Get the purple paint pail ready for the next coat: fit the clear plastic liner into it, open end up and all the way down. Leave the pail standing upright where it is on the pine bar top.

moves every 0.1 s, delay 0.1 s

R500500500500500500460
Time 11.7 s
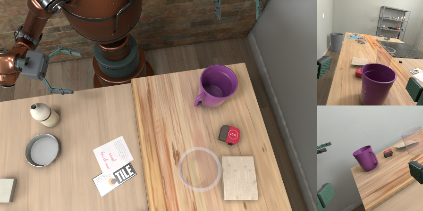C569 R425700359598513488486515402138e344746432 L580688413495512401401511507138e555714554

R505499497500501501460
R512497491500501502460
R524494481500503504460
R537491471500505506460
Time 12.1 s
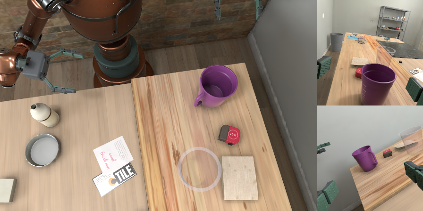C569 R428699357598515487485515402118e343746429 L580688413495512401401511507138e555714553

R548489463500507509460
R555488458500508511460
R558488455500509512460
R560489454500510513468e497460400
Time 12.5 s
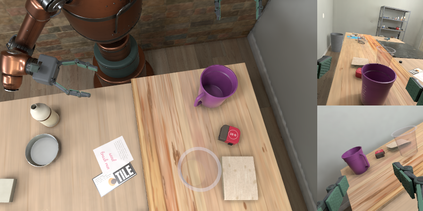C569 R443696346595524481477514404081e339740406 L580688413495512401401511507138e555714554

R560490453501511514500e505452396
R560490453502512515500e514444395
R560491453502513516500
R560492453503513516500
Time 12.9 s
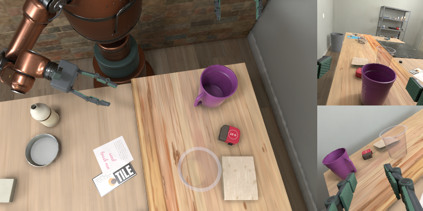C569 R461694332588539472466511407058e342725375 L580688413495512401401511507138e555714554

R560494452503513516500
R560495452504513516500
R558497453504513516500
R555498455505512515500
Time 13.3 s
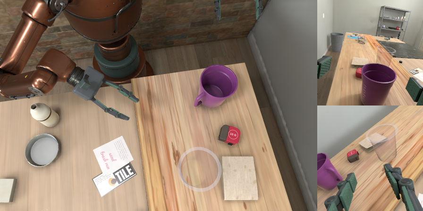C569 R480693319577554464453508412058e356703349 L580688413495513401401511507138e555714554

R551500457505512515500e560434450
R549501457505511514500e568450459
R549503457506511513500e575465466
R552505456506511513500e581477472
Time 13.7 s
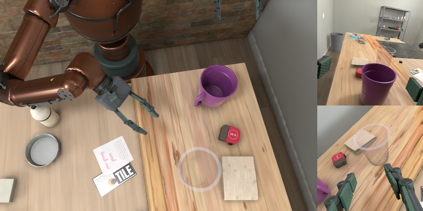C569 R495693306563566460443505418058e375686335 L580688413495512401401511507138e555714554

R556508455507511513500
R559511455507510513500
R560513456508510513500
R561516457508509512500
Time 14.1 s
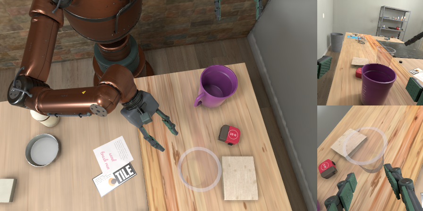C569 R512696292549577459434503425058e402682330 L580688413495513401401511507138e555714554

R560519458507508511500
R557523460506508509500
R552527464506507508500
R542527471504506506500
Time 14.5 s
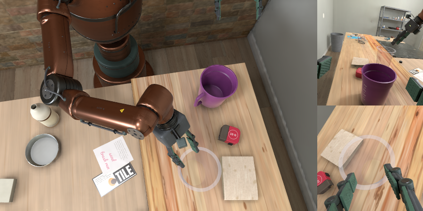C569 R529702280537585463428501431058e428678331 L580688413495513401401511507138e555714554

R530524480503504505500
R518517488
hold
R504504498
